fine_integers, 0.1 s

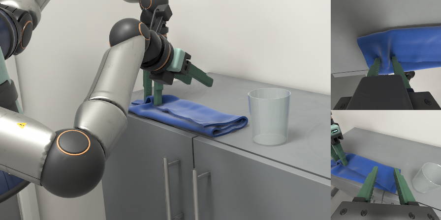R 457 184 913, 42 74 -52, 87 -50 -1, 40. L 337 354 830, -8 -8 -99, 69 -73 0, 30. Camera 529 -833 1165, -13 95 -29, 99 12 -7
45706,18427,91309,-20550,-11872,-11547,3977,33662,35386,82984,28755,11435,-1572,3023

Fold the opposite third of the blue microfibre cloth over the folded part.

45737,18430,91292,-20549,-11870,-11544,3978,33771,35299,83085,28745,11435,-1573,2023
